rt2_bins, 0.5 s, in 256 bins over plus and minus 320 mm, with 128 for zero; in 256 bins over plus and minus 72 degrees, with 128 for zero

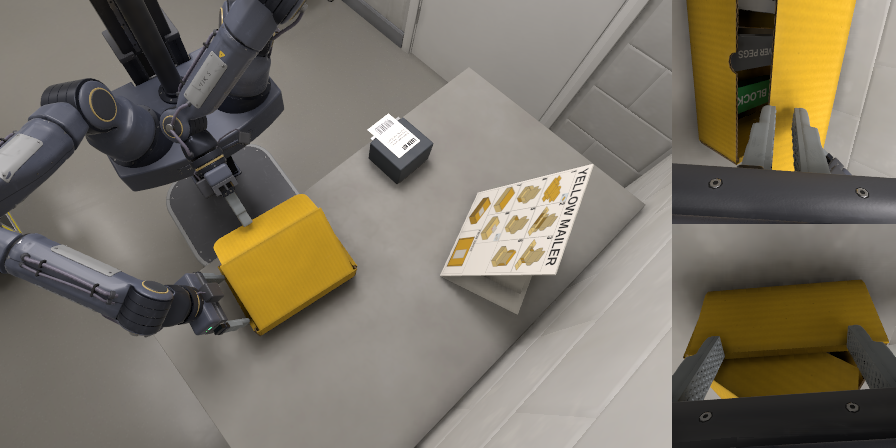R 548 -157 88, 1 45 -89, -100 2 0, 100. L 438 -41 161, 82 0 -58, 58 0 82, 13. Base. Camera 835 -83 964, -32 22 -92, 57 82 0

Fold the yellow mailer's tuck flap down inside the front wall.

0 128 128 128 128 128 128 23 133 128 119 128 128 128 225 128 128 128
